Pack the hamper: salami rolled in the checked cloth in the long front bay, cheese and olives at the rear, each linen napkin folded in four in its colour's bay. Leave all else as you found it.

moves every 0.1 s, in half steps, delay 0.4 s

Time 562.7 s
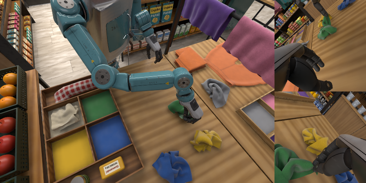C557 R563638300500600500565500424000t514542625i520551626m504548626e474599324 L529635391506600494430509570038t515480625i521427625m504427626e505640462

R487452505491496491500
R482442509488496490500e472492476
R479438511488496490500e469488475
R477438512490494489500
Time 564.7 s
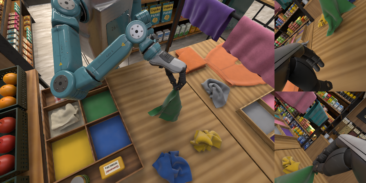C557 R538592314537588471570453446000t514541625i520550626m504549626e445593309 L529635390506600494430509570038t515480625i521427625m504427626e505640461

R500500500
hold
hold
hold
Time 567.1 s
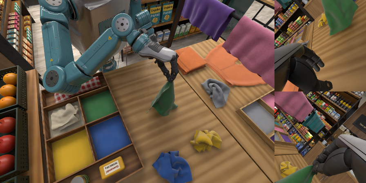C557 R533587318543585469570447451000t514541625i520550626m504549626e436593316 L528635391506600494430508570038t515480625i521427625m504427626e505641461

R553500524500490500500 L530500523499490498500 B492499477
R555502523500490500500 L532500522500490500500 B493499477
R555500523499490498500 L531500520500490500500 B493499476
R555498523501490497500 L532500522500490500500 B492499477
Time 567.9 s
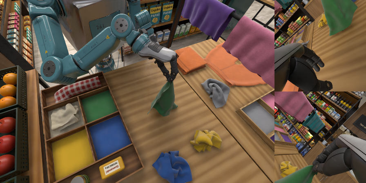C557 R533587318543585469570447452000t514541625i520551626m504549626e431592327 L529635390506600493429509570038t515480625i521427625m504427626e505641460

R544498520500492500500 L524500519500492500500e514500513 B494499481
R544500520500492500500 L525500518500492500500e514498513 B494500482
R542502516499492498500 L524502517500492500500 B494500483
R537500515499494498500 L522500516500492500500 B495499484
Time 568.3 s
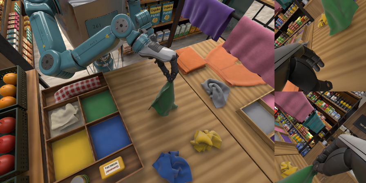C557 R533588318543585469570447451000t514541625i520551626m504549626e429590331 L529635391506600494430509571038t515480625i521427625m504427626e506641460

R532500515500494500500 L518500513500494500500 B496499485
R531500511500494500500 L518500509500494500500 B496500487
R529502512500494500500 L516500510 B496500488
R524500512 L513500511500496500500 B496500490
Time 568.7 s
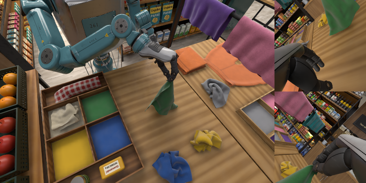C557 R533587318543585469570447452000t514542625i520551626m504549626e428589336 L529635391506600494430509570038t515480625i521427625m504427626e506641461

R518498509500496500500 L511500508 B497499492
R515500503 L510500506500496500500 B498499494
R511500503 L506500503 B499500495
R506500503
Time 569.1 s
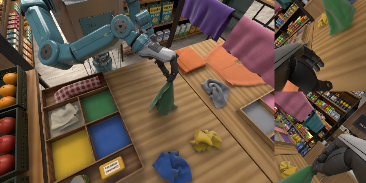C557 R532587318543585469570447452000t514542625i520551626m504549626e427587341 L528635391506600494430509571038t515480625i521427625m504427626e506641461

hold
hold
L500500500
hold
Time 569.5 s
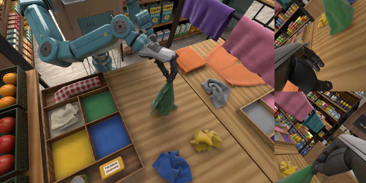C557 R532587318543585469570447451000t514542625i520551626m504549626e427586342 L528635391506600494429509570038t515480625i521427625m504427626e506641460

hold
hold
hold
R500492500e506506511 L500494500e490496498
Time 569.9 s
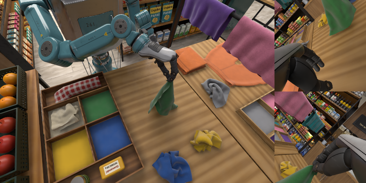C557 R533587318543585469569447451000t514542625i520551626m504549626e427586342 L529635391506600494429509570038t515480625i521427625m504427626e506641460

R499476503e514508527 L500478500e477482494
R498458505e519498540 L498460501e467466493
R499450503e519486544 L498452501e464458492
R500456500e518480543 L500454500e467456493
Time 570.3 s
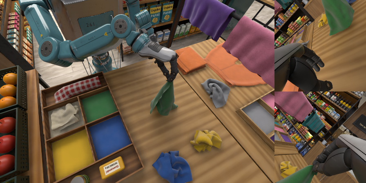C557 R532587318543585469569447451000t514542625i520551626m504549626e427587343 L529635391506600494429509570038t515480625i521427625m504427626e506641460

R501468497e514480540 L502464499e468458499
R503482496e513492534 L502480499e469472501
R501496497e512506523 Le476490497
hold
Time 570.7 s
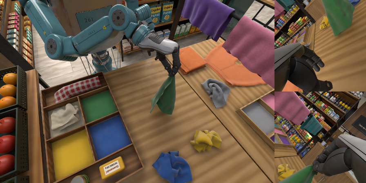C557 R532578319543585469570447451000t514542625i520551626m504549626e431584352 L528626391506600493429509570038t515480625i521427625m504427626e499633458

hold
R501496502
hold
hold
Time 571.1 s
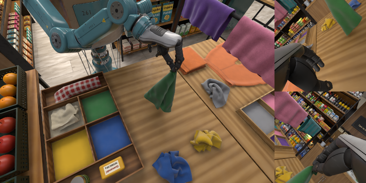C557 R532575318543585469570447451000t514542625i520551626m504549626e433584357 L529622391506600494429508570038t515480625i521427625m504427626e494629458

hold
R493498504 L499500498500506500500e513500507
R487498509500498500500e486502490 L501500497497514499500e525500514
R482498514e476500481 L504498495497524499500e541498522
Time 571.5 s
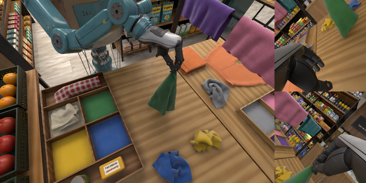C557 R533575318543585469570447451000t514542625i520551626m504549626e433584357 L529622391506600494429509570038t515480625i521427625m504427626e494629457

R477496516501498502500e472498476 L503498494497530499500e552496527
R474496520501496502500e469498475 L505500493497532499500e560492532
R474498520e472502481 L503502494497532499500e561490534
R474496520503496501500e475500482 L503500494497532499500e557488531
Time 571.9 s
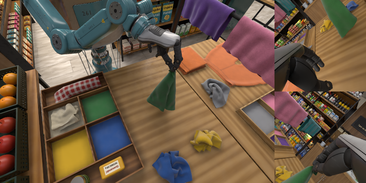C557 R531575320543585469570447452000t514542625i520551626m504549626e431584355 L529622390506600492435509575038t515480625i521427625m504427626e499629460

R474496520e474496480 L505498493496532500500
R474496520501498502500e476496483 L505498493496532500500
R474498520501496502500 L503500494497532499500
R474498520 L503500494497532499500
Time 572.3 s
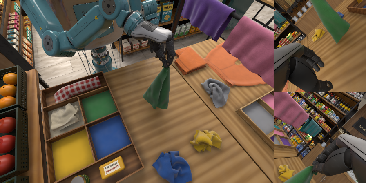C557 R525574324543585470571448453000t514542625i520551626m504549626e425584351 L530622388505599490454511588038t515480625i521427625m504427626e512627467

R475498517501496502500e477498487 L505500493497530499500
R475496517e472488481 L505500493497530499500
R474496520e476492483 L505500493496532500500
R474496520503496501500 L505500493496532500500
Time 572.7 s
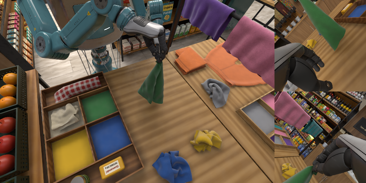C557 R520573328543586472573448454000t514542625i520550626m504549626e420585348 L530622387503599487477514596038t515480625i521427625m504427626e517625470

R476498519 L505500493497530499500
R479498516 L503500494497526499500
R486498512501498502500 L503500496498518501500
R494498505 L502500499500510500500
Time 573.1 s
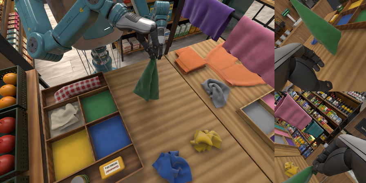C557 R514573333543586473574449456000t514542625i520550626m504549626e415584345 L531622385499599484500516599038t515480625i521427625m504427626e523623471

hold
hold
hold
hold
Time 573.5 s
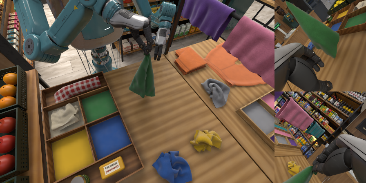C557 R510572336543587475575450457000t514542625i520550626m504549626e413585344 L532622384497598483516518597038t515480625i521427625m504427626e526621471

R500500500
hold
hold
hold
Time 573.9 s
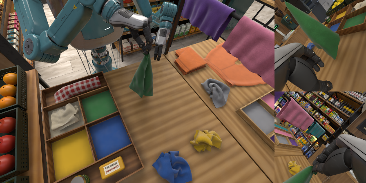C557 R510572336543587475575450457000t514542625i520550626m504549626e413585344 L532622384497598483517517597038t515480625i521427625m504427626e526621471

hold
hold
hold
hold
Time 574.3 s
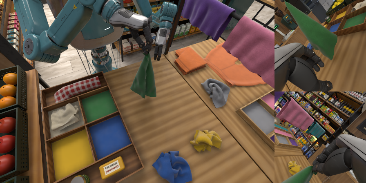C557 R510572336543587475575450457000t514542625i520550626m504549626e413585344 L532622384497598483517517597038t515480625i521427625m504427626e526621471

hold
R509500495500496500500
R521502489500492500500
R535504482499490498500
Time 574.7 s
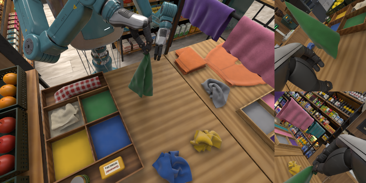C557 R510572336543587475575450457000t514542625i520550626m504549626e413585344 L532622384497598483517517597038t515480625i521427625m504427626e526621471

R544506477499486498500
R548506475500484500500
R548504475500484500500
R548504475500484500500
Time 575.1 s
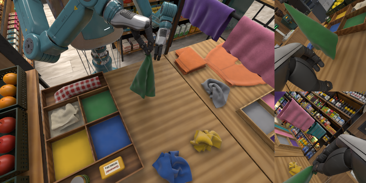C557 R514572334544587477577450459000t514542625i520550626m504549626e414584344 L532622384497598483517517597038t515480625i521427625m504427626e526621471

R550506474499484498500
R550506474499484498500
R548506475500486500500
R548506475500486500500
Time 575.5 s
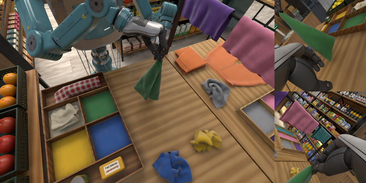C557 R524574329546587482581450468000t514542625i520550625m504549626e420579345 L532622384497598483517517597038t515480625i521427625m504427626e526621471

R548506475499484498500
R539504480499486498500
R527502486500492500500e527466513
R514500493e513478507
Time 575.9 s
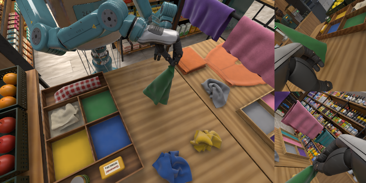C557 R534575324548587487584451478000t514544624i520551626m504549626e427573348 L532622384497598483517517597038t515480625i521427625m504427626e526621471

R505500497499500498500e503492501
Rt502502500i500497499m500502500
hold
Rt502502499
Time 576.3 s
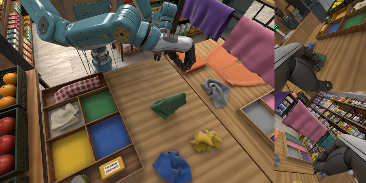C557 R542576320549587491586450485000t513545624i520551626m504547625e433566351 L532622384497598483517517597038t515480625i521427625m504427626e526621471

Rt502504499i500494498m500500499
Rt502505498i500493497m500499499
Rt502508497i499492497m500498499
Rt502508497i499491497m500498499
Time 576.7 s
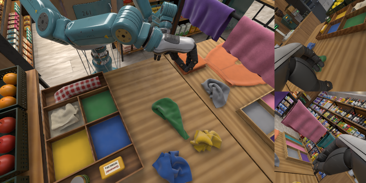C557 R542576320549586491585450485000t514545624i522552626m504549625e433566350 L532622384497598483517517597038t515480625i521427625m504427626e526621471

Rt502509496i498490496m501497498
Rt502507498i499492497m501498499
R498502501t502506498
R495508503500498500500t502510496i499490496m500497498
R489518506501496502500t502508497i498491497m500498499
R483528511501494502500e474516484
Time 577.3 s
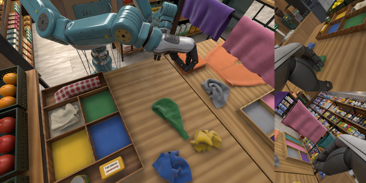C557 R542576320549586491585450485000t514546623i522552626m504549625e433566350 L532622384497598483517517597038t515480625i521427625m504427626e526621471

R477536516501494502500e466524482
R475540517501494502500t502505498i499493497m500499499e468532485
R476540519501492502500t502505498
R474540520502492504500
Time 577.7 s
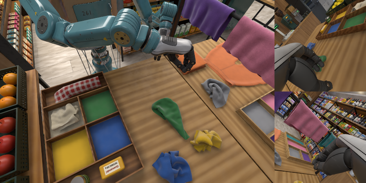C557 R540579321549587492586450487000t514546623i521552626m504549625e430569349 L532622384497598483517518597038t515480625i521427625m504427626e526621471

R473538518502492504500t502507498m500498499
R473536518501492502500
R473536521501492502500m500499499
R473534521501494502500t502505498i499496498
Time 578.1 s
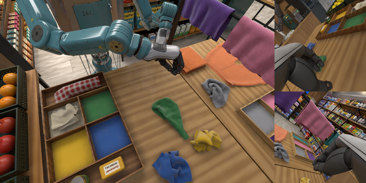C557 R535588325548588495587452491000t514544624i521550625m504549625e423576346 L532622384497598483517518597038t515480625i521427625m504427626e526621471

R472534519501494502500
R470532520499494503500t502507498i499495498
R468532521500496504500t503511496i499493497m500498499
R469532523502496504500
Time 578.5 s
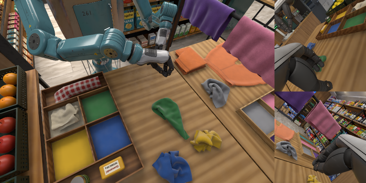C557 R529596330547588498588453495000t514544624i521550625m504549625e417582345 L532622384497598483517518597038t515480625i521427625m504427626e526621471

R469532523501494502500t503509497i500494497
R469530523501494502500
R469530523499494503500t503507498i499495498
R467528524500494504500t502503499i499498499m501500500
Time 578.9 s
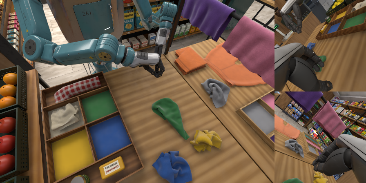C557 R522603335545589499589455498000t513545624i521550625m504549624e410588345 L532622384497598483517518597038t515480625i521427625m504427626e526621471

R466530522
R467530524501496502500t503507497i500496498m501499499
R467528524501494502500t503509497i499495498m500498499
R467528524499494503500i499495498
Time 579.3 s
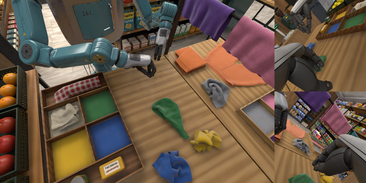C557 R515609340544590501590456503000t513544624i521549625m504549625e403592345 L532622384497598483517518597038t515480625i521427625m504427626e526621471

R467528524500494504500
R467528524t503510497i499494497
R467530524501496502500t503509497i499495498
R468528526501496502500t503508497
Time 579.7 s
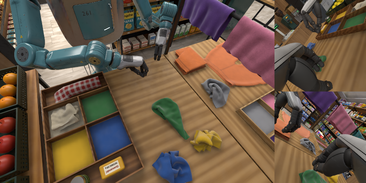C557 R509615344543590503590457505000t514544624i521549625m504549625e397595346 L532622384497598483517518597038t515480625i521427625m504427626e526621471

R467528524500496504500
R468528526500496504500t503509497
R468528526499496503500t503510497i500494498
R468528526499496503500i500494497
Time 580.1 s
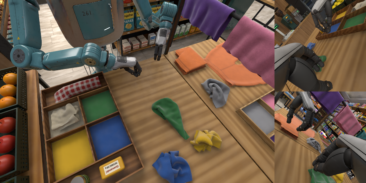C557 R501622350541591504591459508000t513544624i521549625m504549625e389599348 L532622384497598483517518597038t515480625i521427625m504427626e526621471

R468528526499496503500t503509497
R468528526501496502500t502504499i499496499m500499500
R468526526502496504500t502502499i499498499m501500500
R468526526500496504500t502502500i499499500m501500500
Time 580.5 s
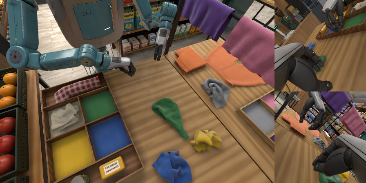C557 R494627355538592504592461510000t513544624i521550625m504549625e384601349 L532622384497598483517518597038t515480625i521427625m504427626e526621471

R467528528499496503500t502506498i499496498m500499499
R466526527499496503500t502510497i499494498m500498499
R468524526t502508498i499494498
R475522522501498502500t502507498
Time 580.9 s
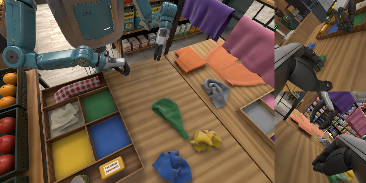C557 R487633360536593506592463513000t514543624i521550625m504549625e377603351 L532622384497598483517518597038t515480625i521427625m504427626e526621471

R481516516501498502500t502505498i500496498m500499499
R490508507t502503498i500496498
Rt502505498
Rt502507498i499495498
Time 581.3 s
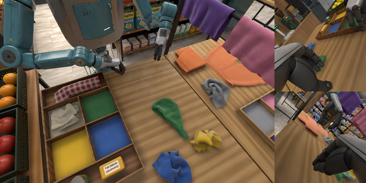C557 R480639367535594506592465515000t514544624i521551626m504550625e370605355 L532622384497598483517518597038t515480625i521427625m504427626e526621471

Rt502509498i499495498m500498499
Rt502508498i499496498
Rt502505499i500497499m500499500
Rt502503499i500498499
Rt502502499i500499500m501500500
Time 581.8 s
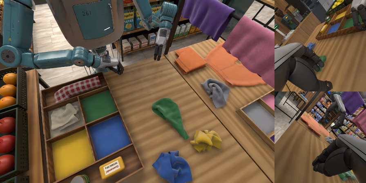C557 R479640368534594506592465516000t513543624i521549625m504549625e369605355 L532622384497598483517517597038t515480625i521427625m504427626e526621471

Rt502500500i500501500m500501500
Rt502503499i499499499m500500499
Rt502508498i499495498m500498499
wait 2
R509496491500506504500t502505498i500501500m500500499
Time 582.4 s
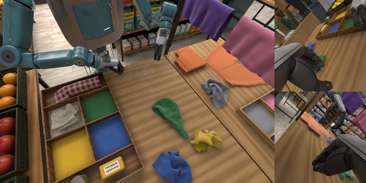C557 R479640368534594506592465516000t514543624i522550626m504550625e369605355 L532622384497598483517517597038t515480625i521427625m504427626e526621471

R518490482501512506500t502495500i500508501m500509501
R528482472503520510500t502483500i501517501m500515501
R535478464502526512500t502478500i501522500m500518500
R540476459502530512500i500518500m500514500
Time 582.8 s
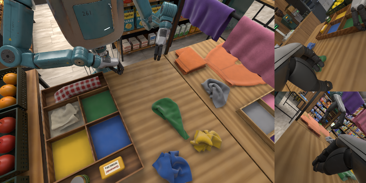C557 R479639367533594506593466514000t513543624i521549625m504550625e370606355 L532622384497598483517517597038t515480625i521427625m504427626e526621471

R540476459502530512500i499510499m500509500
R540476459503530514500t500496500m500505500
R540476459503530514500
R540476461502530512500
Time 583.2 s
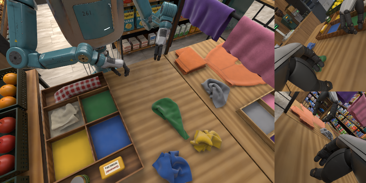C557 R486635360526597502597474497030t515524624i522570626m504569625e379607354 L532622384497598483517517597038t515480625i521427625m504427626e526621471

R540476461500530513500
R540476459500528513500
R540476459502528512500
R540476459502530512500
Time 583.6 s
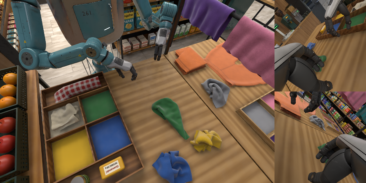C557 R493631352517598501596483477038t515520624i521573626m504573626e390606353 L532622384497598483517517597038t515480625i521427625m504427626e526621471

R538476460502530512500
R533480467501524511500
R522486477500516509500
R511494487500508504500
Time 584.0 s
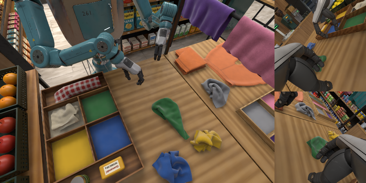C557 R503625342506600500589494454038t515520624i521573626m504573626e408601353 L532622384497598483517517597038t515480625i521427625m504427626e526621471

hold
R500500500
hold
hold
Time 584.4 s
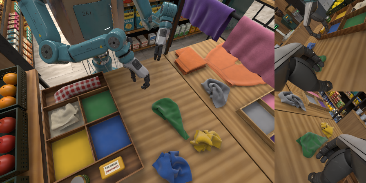C557 R507622336499600500582501443038t515520624i521573626m504573626e418595353 L532622384497598483517517597038t515480625i521427625m504427626e526621471

Le483508489
Le464516474
Le457520466
Le464516469
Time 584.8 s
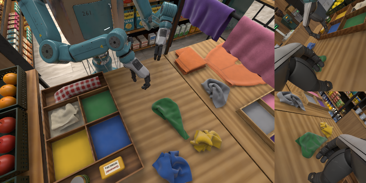C557 R507622336500600500582500443038t515520624i521573626m504573626e418595353 L532622384497598483517517597038t515480625i521427625m504427626e526621471

hold
hold
hold
hold
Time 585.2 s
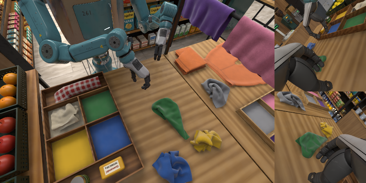C557 R507622336500600500582500443038t515520624i521573626m504573626e418595353 L532622384497598483517518597038t515480625i521427625m504427626e520624466

R496502500500498500500 L502504487502494499500
R488504499500496500500 L508506476504490500500
R481508499500494500500 L514510461507484501500
R477510499500492500500 L517512451509478500500
R475508500500492500500 L519514445509476500500
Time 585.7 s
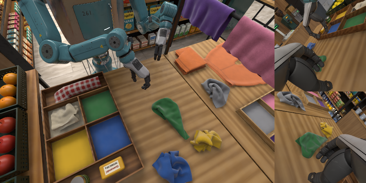C557 R507622336500600500582500443038t515520624i521573626m504573626e418595353 L532622384497598483517517597038t515480625i521427625m504427626e518624464

R474508498500492500500 L519514445509478500500e507486458
R474510498500490500500 L520514447509478500500e516482462
R477510499502490499500 L520512447509476500500e514482461
R476510497502492499500 L519514445507476501500e519478463
